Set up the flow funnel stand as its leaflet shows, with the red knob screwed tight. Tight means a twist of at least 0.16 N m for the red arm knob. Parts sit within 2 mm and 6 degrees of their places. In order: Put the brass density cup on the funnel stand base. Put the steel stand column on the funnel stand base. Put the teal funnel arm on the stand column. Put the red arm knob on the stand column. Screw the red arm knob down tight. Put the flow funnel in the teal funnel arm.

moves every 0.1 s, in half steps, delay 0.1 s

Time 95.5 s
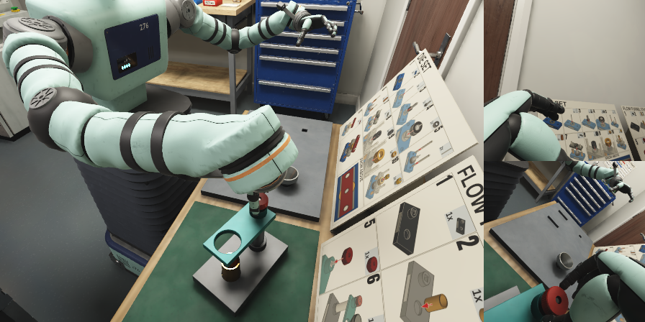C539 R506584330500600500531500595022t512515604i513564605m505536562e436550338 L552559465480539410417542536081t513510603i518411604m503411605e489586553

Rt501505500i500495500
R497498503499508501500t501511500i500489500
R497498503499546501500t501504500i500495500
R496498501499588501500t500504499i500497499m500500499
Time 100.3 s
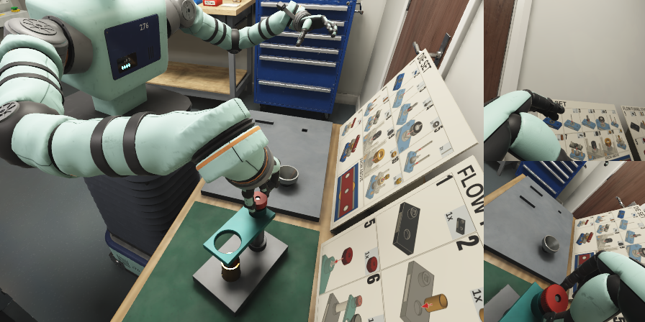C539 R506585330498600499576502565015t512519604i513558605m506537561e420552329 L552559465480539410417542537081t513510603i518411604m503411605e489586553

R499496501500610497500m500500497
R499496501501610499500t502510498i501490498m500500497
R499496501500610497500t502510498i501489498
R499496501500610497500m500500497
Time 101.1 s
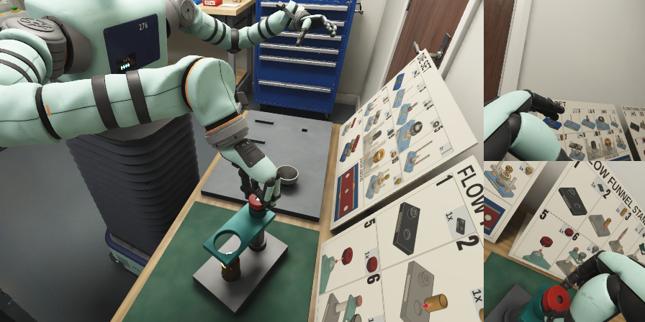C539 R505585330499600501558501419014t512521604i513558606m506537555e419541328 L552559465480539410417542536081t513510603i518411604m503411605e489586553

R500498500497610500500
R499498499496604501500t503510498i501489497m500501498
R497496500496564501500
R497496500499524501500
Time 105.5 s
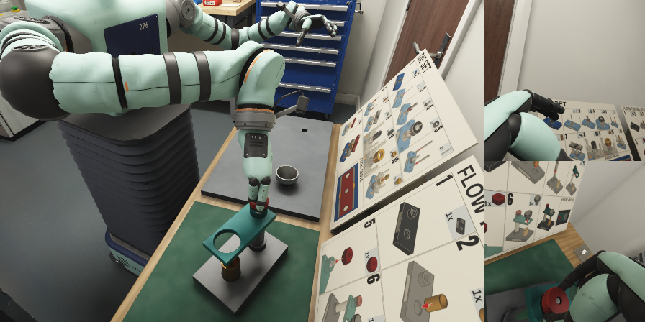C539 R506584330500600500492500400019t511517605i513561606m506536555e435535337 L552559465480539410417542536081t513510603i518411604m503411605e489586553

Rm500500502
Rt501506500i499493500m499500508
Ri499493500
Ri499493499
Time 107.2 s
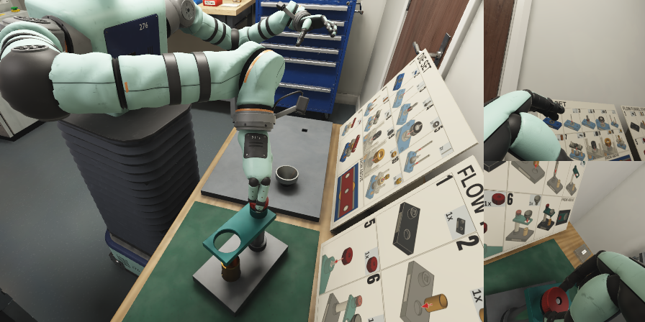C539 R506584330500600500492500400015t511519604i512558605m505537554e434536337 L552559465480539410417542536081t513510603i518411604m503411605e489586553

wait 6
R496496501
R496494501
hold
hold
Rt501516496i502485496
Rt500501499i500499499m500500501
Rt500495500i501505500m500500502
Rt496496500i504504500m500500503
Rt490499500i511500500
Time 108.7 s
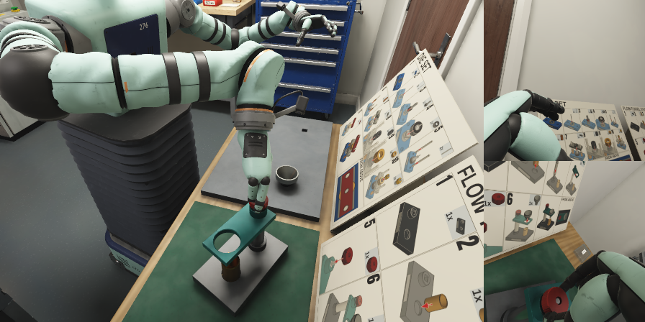C539 R506584330500600500492500400019t511517604i512561605m505537555e434535337 L552559465480539410417542536081t513510603i518411604m503411605e489586553

R497498500t485505500i515495500m500500502
Rt485508500i513492500m500500502
Rt493510500i506491500
Rt504513500i497488498
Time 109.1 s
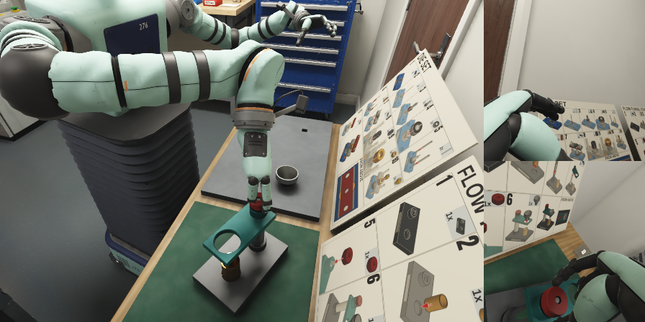C539 R506584330500600500492500400014t496520604i528556605m505537557e434535337 L552559465480539410417542536081t513510603i518411604m503411605e489586553

Rt512517499i491484495m500500501
Rt516511500
hold
Rt515510499i493487495
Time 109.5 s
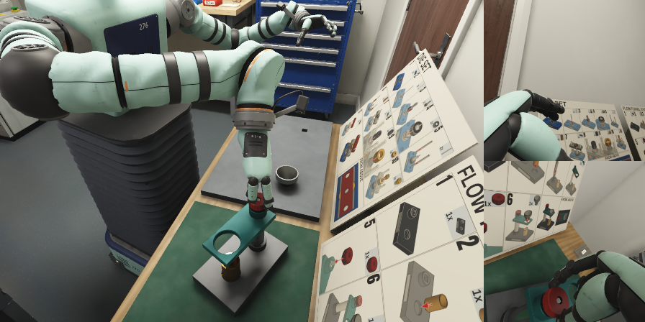C539 R506584330500600500492500400006t498526605i526552605m505537558e434535337 L552559465480539410417542536081t513510603i518411604m503411605e489586553

Rt514511498i492487495
Rt515512497i492487494
Rt516513496i492486494m500500501
R496496501501500501500t514515495i493485494
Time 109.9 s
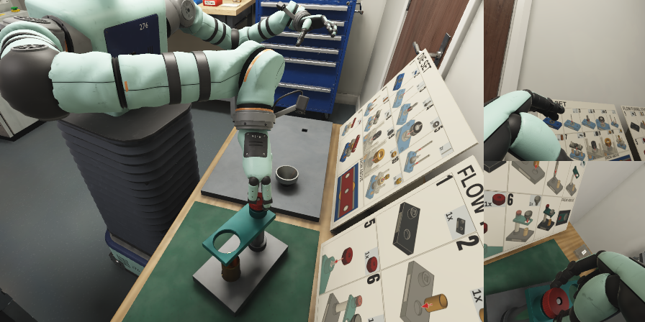C539 R506584330500600500492500400010t503523605i522555606m505537558e434535337 L552559465480539410417542536081t513510603i518411604m503411605e489586553

R497496500t512516494i495485494
Ri496484494
Rt507499500i495501500
Rt507497500i496504500
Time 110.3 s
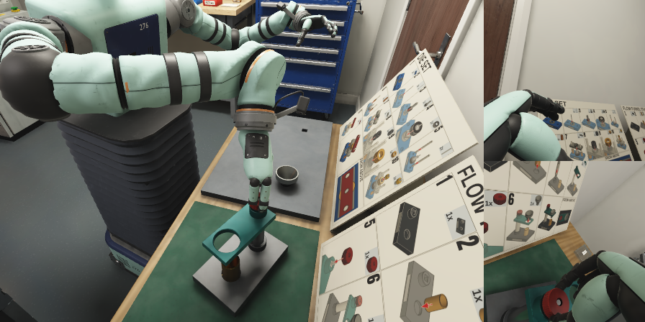C539 R506584330499600500493500400014t504520604i516556605m505537559e434536336 L552559465480539410417542536081t513510603i518411604m503411605e489586553

Rt505494500i498506500
Rt500496500i501505500
Rt493498500i507501500
Rt486503500i513496500
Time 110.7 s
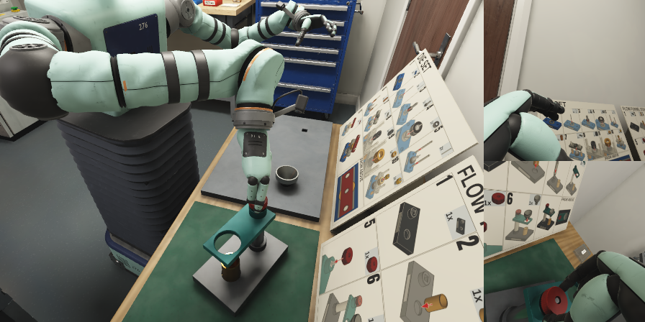C539 R506584330500600500492500400021t510516604i513562605m505537559e435535337 L552559465480539410417542536081t513510603i518411604m503411605e489586553

Rt484507500i515492500
Rt490509500i510492500
Rt500512500i501489498
Rt510516499i493485496
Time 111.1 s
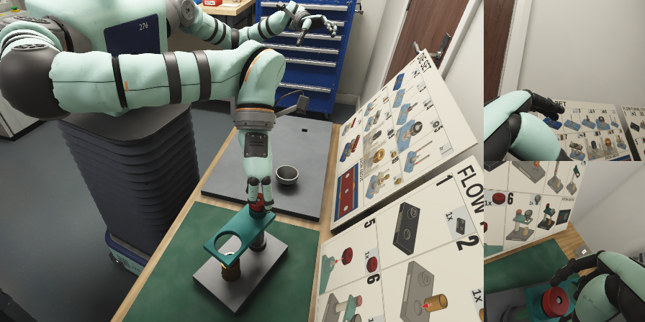C539 R506584330499600500492500400012t494521604i529555606m505537559e435535337 L552559465480539410417542536081t513510603i518411604m503411605e489586553

R497498500t514517498i491483494
Rt515510500i493488496
Rt514509499i492488495
Rt514510498
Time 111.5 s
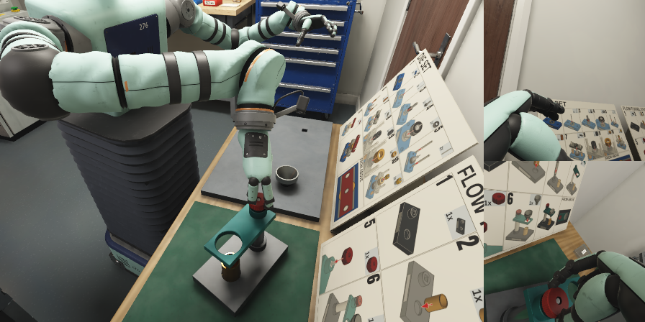C539 R506584330499600500492500400005t500526605i527551605m505537559e435535337 L552559465480539410417542536081t513510603i518411604m503411605e489586553

Rt514511497i492487494
Rt515512496i493487494
Ri493487494
Rt516514496i493487495
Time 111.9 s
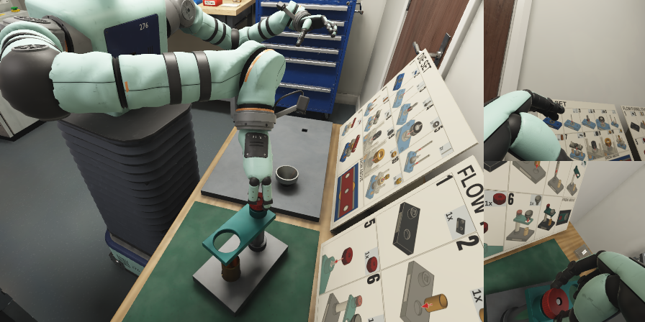C539 R506584330500600500492500400008t500525604i522553605m505537559e434535337 L552559465480539410417542536081t513510603i518411604m503411605e489586553

Rt516514496i494486495
hold
Rt512495501i495504500
R494494503500502500500t511492501i496507500
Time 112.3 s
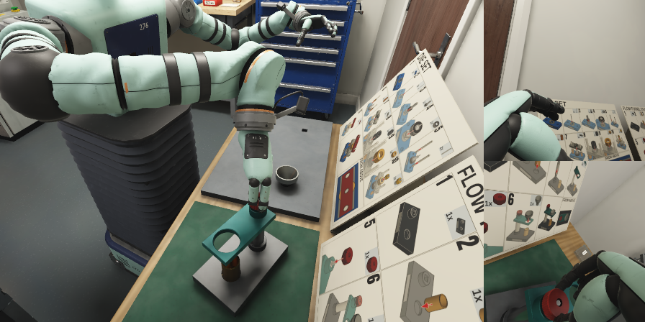C539 R506584330500600500493500400010t504524603i515555605m505537559e434535336 L552559465480539410417542537081t513510603i518411604m503411605e489586553

Ri499507500
Rt497495500i504504500
Rt489501500i511498500
R497498500t484506500i515494500
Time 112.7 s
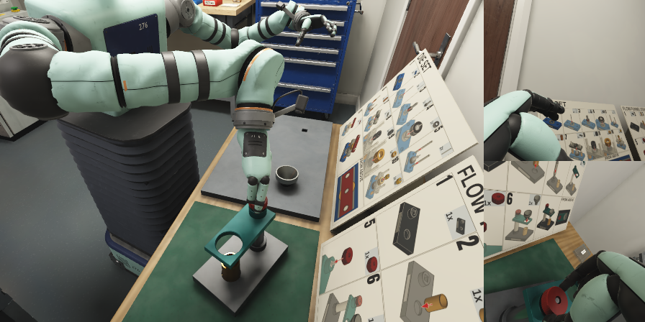C539 R506584330499600500492500400021t509516604i515562605m505537559e435535337 L552559465480539410417542536081t513510603i518411604m503411605e489586553

Rt487508500i513493500
Rt496510500i505491499
Rt506514500i496487497
Rt513517499i491483495
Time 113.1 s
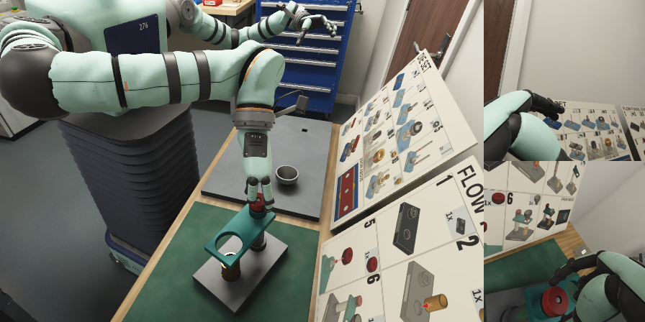C539 R506584330500600500492500400009t495524604i528554605m505537559e434535337 L552559465480539410417542536081t513510603i518411604m503411605e489586553

Rt515511500i492487496
hold
Rt514510498
Rt513511497i492487494
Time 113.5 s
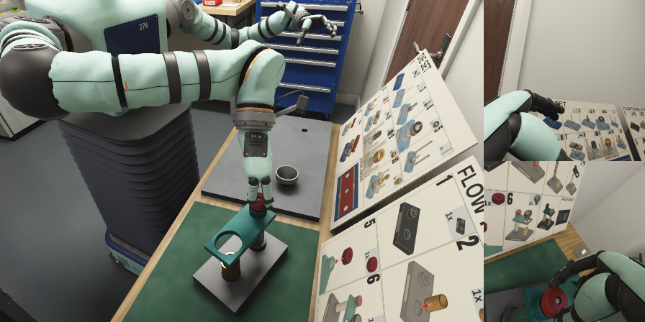C539 R506584330500600500492500400006t500526605i526552605m505537559e435535337 L552559465480539410417542536081t513510603i518411604m503411605e489586553

Rt514512496
Ri492487494
Rt516513496i493486495
R496496501t516514496i493486495
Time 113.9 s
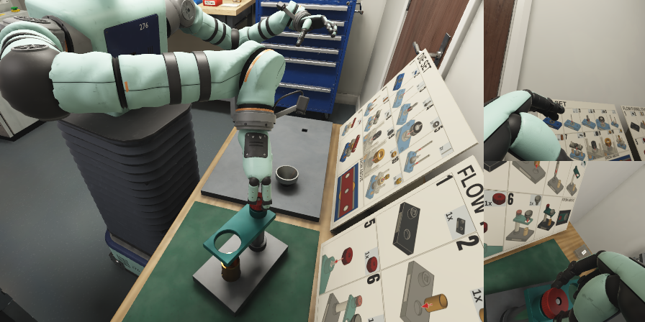C539 R506584330500600500492500400008t500524604i521554605m505537559e434535337 L552559465480539410417542536081t513510603i518411604m503411605e489586553

hold
Rt512514497i497485495
Rt508505499i499494498
Rt506494500i499504500
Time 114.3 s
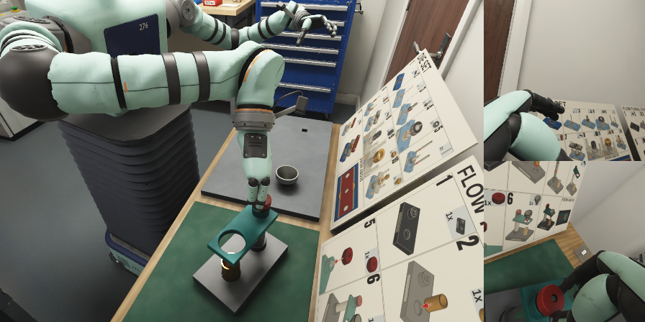C539 R505584330500600500492500400009t506524604i513555605m505537559e434535336 L551559465480539410417542537081t513510603i518411604m503411605e489586553

Rt506491500i499508500
Rt505492501
hold
hold
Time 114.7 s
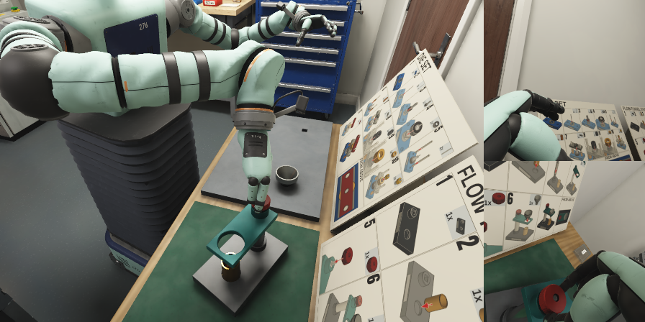C539 R506584330499600500492500400021t511516604i512562605m505537559e435535337 L552559465480539410417542536081t513510603i518411604m503411605e489586553

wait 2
Rt501501500m500499502
Rm500499503
R497496500t501499500i500502500
R497478500t501493500i501508500
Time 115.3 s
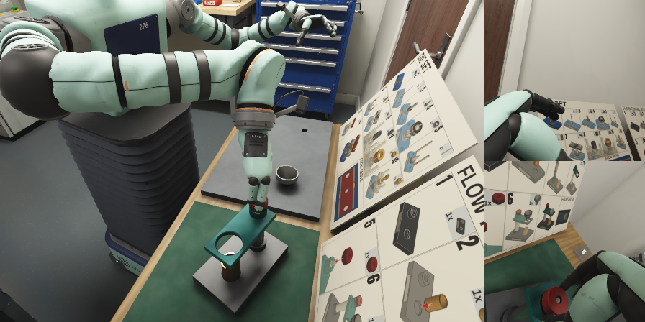C539 R506584330499600500492500400022t512515605i512563605m505536562e435535337 L552559465480539410417542536081t513510603i518411604m503411605e489586553

R497454500t500487500i500513500
R502446518501494496500t500483500i500517500
R507450541503488489500t500485500i500514500
R512474554504480484500
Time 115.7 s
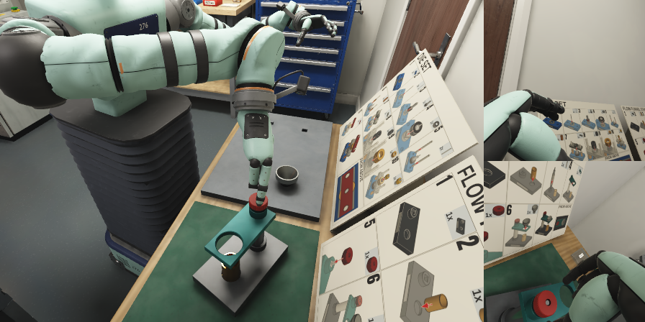C539 R507574335504600501496501400046t512499605i512580605m505536562e434530337 L552559465480539410417542536081t513510603i518411604m503411605e489586553

R513504558506474480500
R514522556508472477500
R512528554508470477500
R510530549508470477500
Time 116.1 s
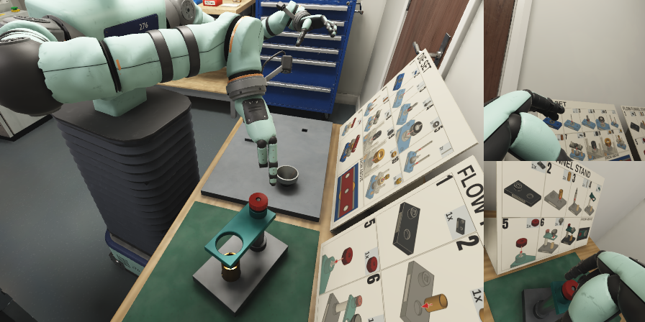C539 R511578348518598508518505402052t513495605i513583605m505536562e431535335 L552559465480539410417542536081t513510603i518411604m503411605e489586553

R510530547508470477500
R510532547508472477500
R512534545510472476500
R513538544508470475500
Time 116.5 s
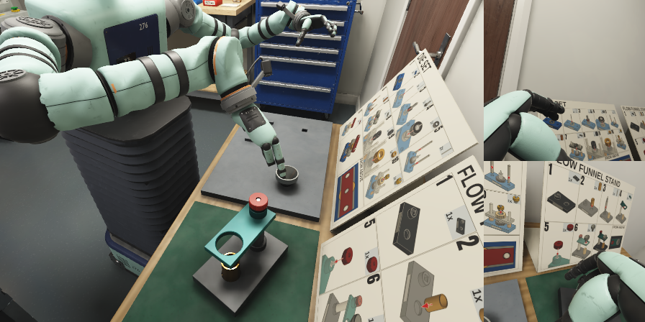C539 R514585358531593519540505408052t513495605i513583605m505536562e428545332 L552559465480539410417542536081t513510603i518411604m503411605e489586553

R514542542507470476500
R516548538508470477500
R516552535508472477500
R514548528506480483500
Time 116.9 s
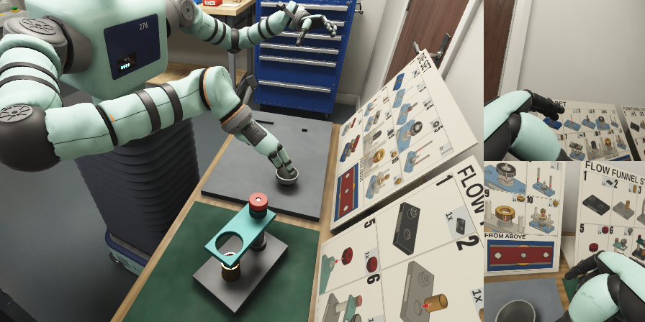C539 R519596367541586532560501420052t513495605i513583605m505536562e424557331 L552559465480539410417542536081t513510603i518411604m503411605e489586553

R513540518504488490500
R507526510
hold
hold
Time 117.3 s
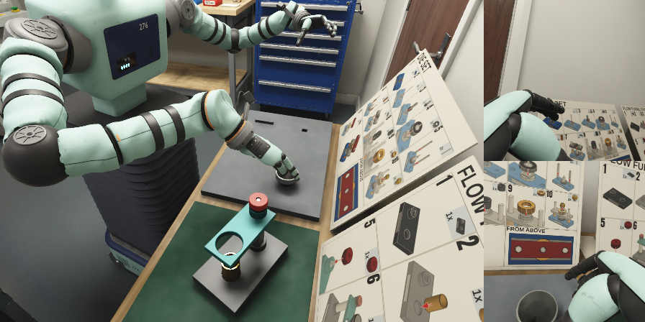C539 R521602370542583535564500423052t513495605i513583605m505536562e424562333 L552559465480539410417542536081t513510603i518411604m503411605e489586553

hold
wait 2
R500498497
hold
hold
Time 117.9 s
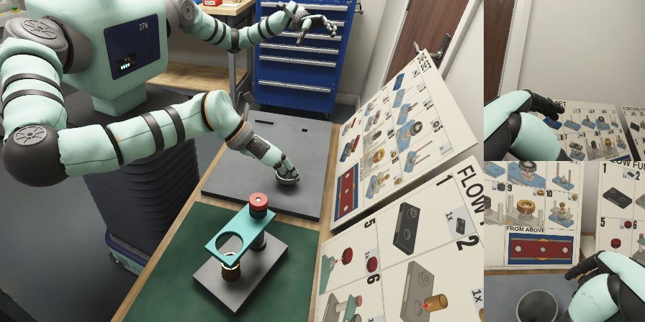C539 R521602370542583535564500423052t513495605i513583605m505536562e424562333 L552559465480539410417542536081t513510603i518411604m503411605e489586553

hold
R503510506t500504500i500495500
R510522510i500494500
R513526513t500504500e518516513
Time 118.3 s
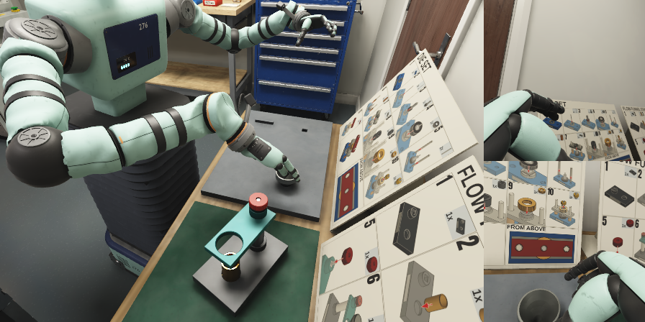C539 R522605371542583535564500423047t513498605i513579605m505536562e426564334 L552559465480539410417542536081t513510603i518411604m503411605e489586553

R513526513t500503500i500498500e517514514
R509520511499500499500t500503500i500496500e513516513
R504512507t500510501i500489501m500500498e509512508
R501506504t500500499i500499500m500501500
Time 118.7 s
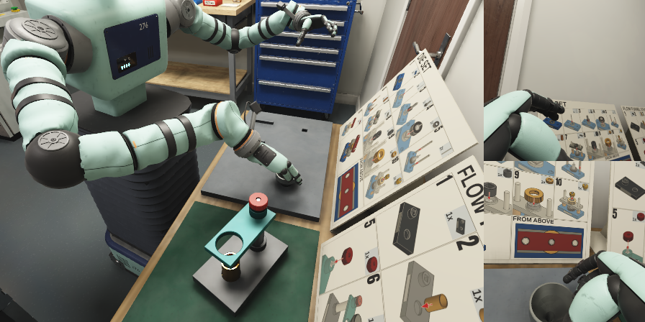C539 R525610373543584535564500423040t513502605i513574605m505536562e428567336 L552559465480539410417542536081t513510603i518411604m503411605e489586553

Rt500499500i500503500
Rm500500501
hold
Rt500502500i500498500
Rt500508500i500491500
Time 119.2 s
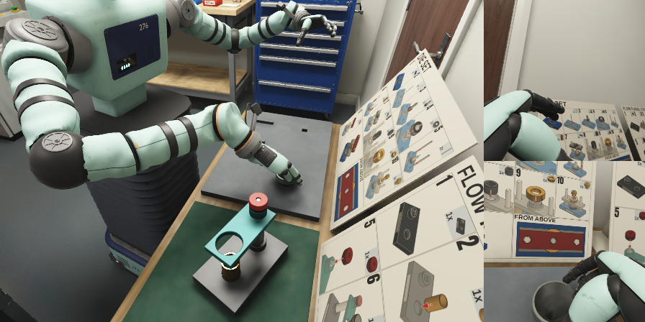C539 R525610374543583535564500423042t513501605i513576605m505537562e429567336 L552559465480539410417542536081t513510603i518411604m503411605e489586553

Rt500510500i500489500
Rt500510500i500489500
Rt500497500i500500499
Rt500501500i500497500
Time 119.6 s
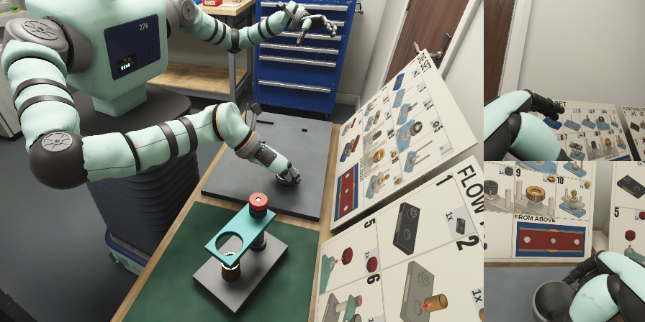C539 R525610374543583535564500423033t512507605i512569606m505537562e429567336 L552559465480539410417542536081t513510603i518411604m503411605e489586553

Rt501506500i501493500m500500497
Rt501511499i501490499
Ri501491499
Rt501511499i501489499m500500497
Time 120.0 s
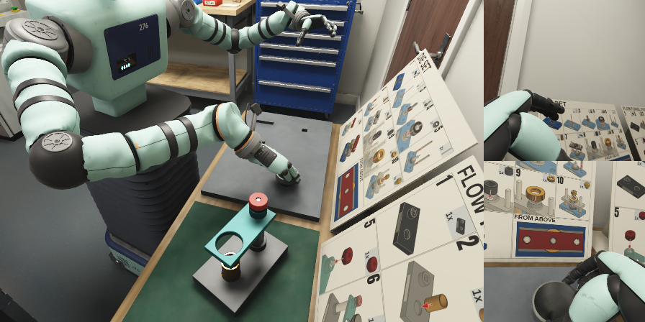C539 R525610374543583535564500423033t513507605i513568605m505537560e429567336 L552559465480539410417542536081t513510603i518411604m503411605e489586553

Rt500512499
Rm500500497
Ri501488499m500500497
hold
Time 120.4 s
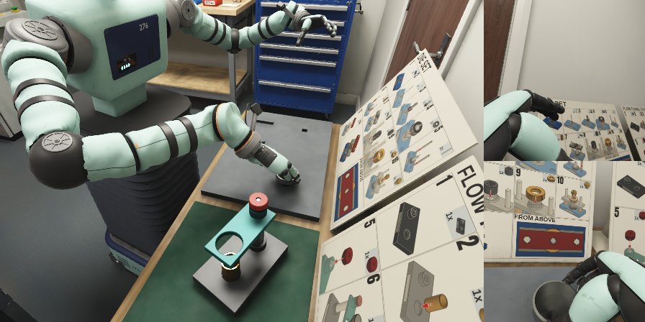C539 R525610374543583535564500423032t512507604i513568606m505537556e429567336 L552559465480539410417542536081t513510603i518411604m503411605e489586553

hold
R497478500t501511499m500500498
R497456500
R496432499
R494416497
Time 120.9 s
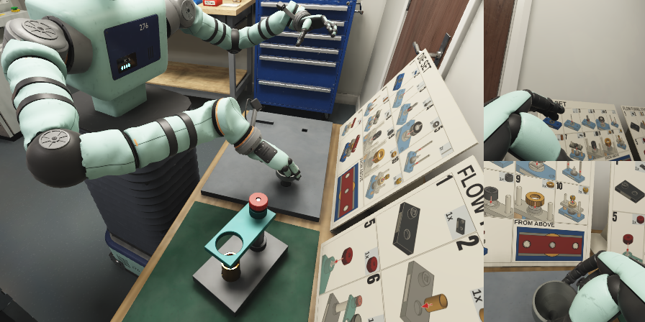C539 R525604374543583535564500423032t512507604i513568606m505537554e429563335 L552559465480539410417542536081t513510603i518411604m503411605e489586553

R493402493m500501499e503442489
R490396484501500499500e494436486
R483398472e479438482
R474404458
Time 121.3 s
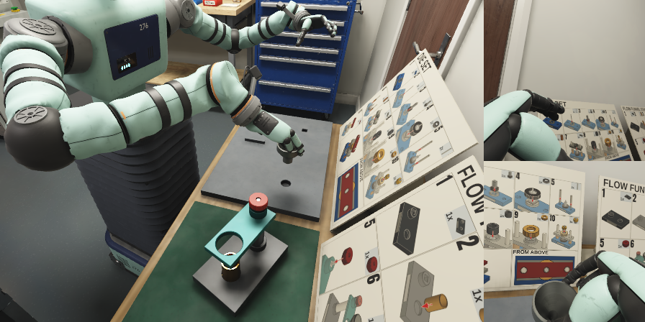C539 R524583371544583535563499423033t512507604i513568606m505538553e426550332 L552559465480539410417542536081t513510603i518411604m503411605e489586553

R466418441
R459432428
R454450418
R450468411501500499500
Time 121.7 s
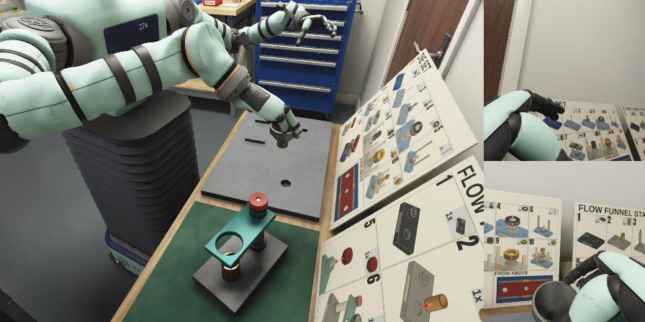C539 R516567357544583535564500423033t512507604i513568606m505538553e413541326 L552559465480539410417542536081t513510603i518411604m503411605e489586553

R449484407
R447494406
R447502406
R449510407
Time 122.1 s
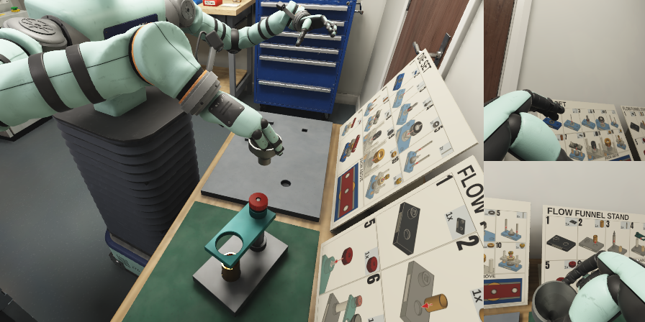C539 R505564337544582536564500423033t512507604i513568606m505538553e396538324 L552559465480539410417542536081t513510603i518411604m503411605e489586553

R451522413
R454534421500502500500
R464542439
R474546458
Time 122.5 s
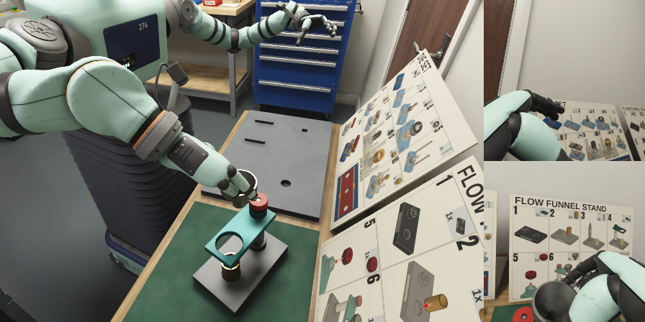C539 R496571318544582536563500422033t512507604i513568606m505538553e386539324 L552559465480539410417542536081t513510603i518411604m503411605e489586553

R486544477t502511500
R494534492
R499518499
hold
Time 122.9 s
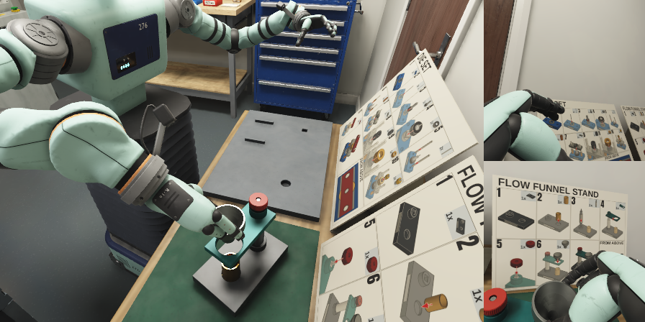C539 R493580314544582536563500422033t513507605i513567606m505538553e385541324 L552559465480539410417542536081t513510603i518411604m503411605e489586553

hold
hold
R497496500501500499500
R497498500
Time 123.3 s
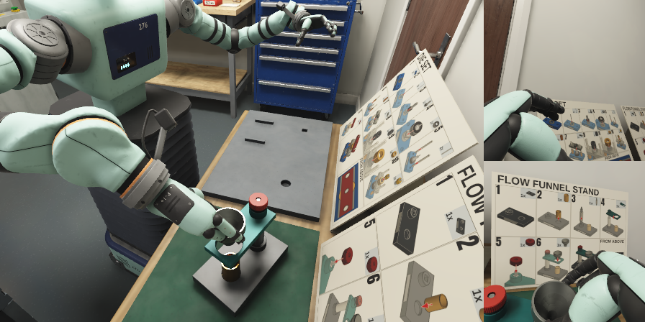C539 R493580314545582536563500422033t513507605i513567606m505538553e385541324 L552559465480539410417542537081t513510603i518411604m503411605e489586553

R497508503499500499500
R499516504
R500520503
R499522501497500500500
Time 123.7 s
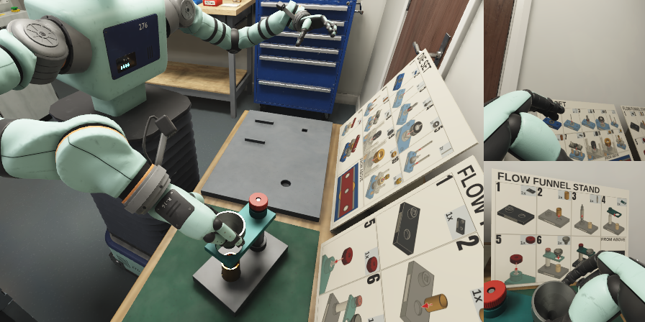C539 R493584314545582536563499422033t513507605i513567606m505538553e385543324 L552559465480539410417542536081t513510603i518411604m503411605e489586553

R499524501
R497524503
R497520503
R499516501e510504499
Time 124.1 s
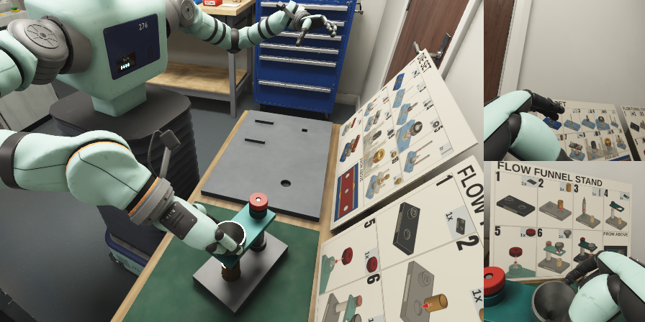C539 R493590314545582535563498422033t513507605i513567606m505538553e385545324 L552559465480539410417542536081t513510603i518411604m503411605e489586553

R499508501
hold
hold
hold
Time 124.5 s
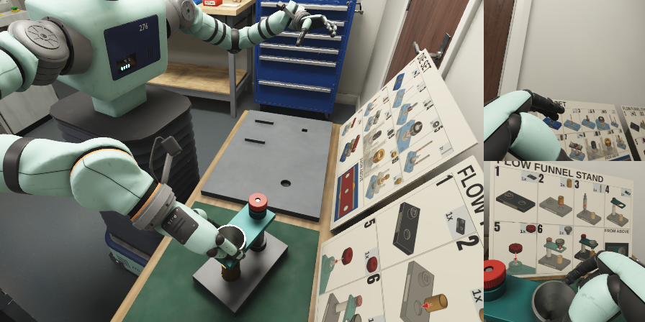C539 R493591314545582535563498422033t514507605i513567606m505538553e385545323 L552559465480539410417542536081t513510603i518411604m503411605e490586553

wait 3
R500496503
Rt500512499
hold
hold
Rt500506500i500494500
R499494501t501500500i500499500
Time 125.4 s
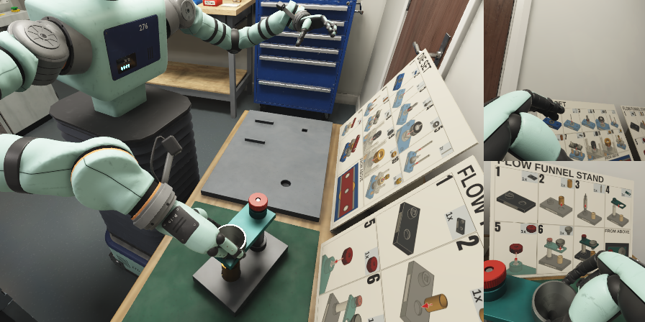C539 R494591314545582535563498422033t513507605i513568606m505538553e385545323 L552559465480539410417542536081t513510603i518411604m503411605e490586553

Rt500499500i500501500
Rt500498500i500501500
Rt500498500i500502500
Rt500497500i500503500
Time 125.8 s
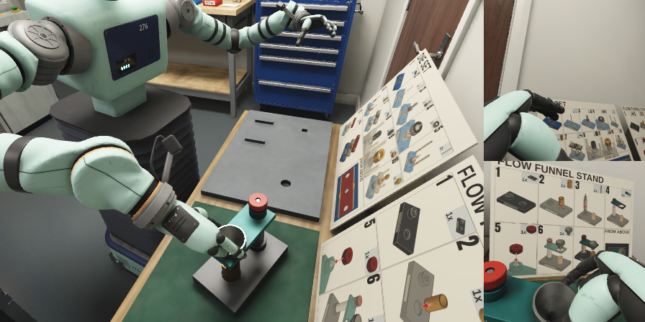C539 R494591314545582535563498422037t513504605i513570606m505538553e385545323 L552559465480539410417542536081t513510603i518411604m503411605e490586553

Rt500492500i500510500m500499504
Rt500494500m500500505
Rt500497500m500500506
R493488499m500500505
R487470493m500500504
